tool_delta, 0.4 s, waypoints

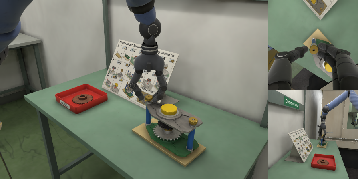R 54 404 773, 0 100 -1, 99 0 -11, 32, tips 0 -28 176, 15 26 178, -15 27 177. Base. Camera 562, 0 44 90, 100 0 0

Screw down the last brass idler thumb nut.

R500499499500500508473t500513500i500489500m500488500 B500500500
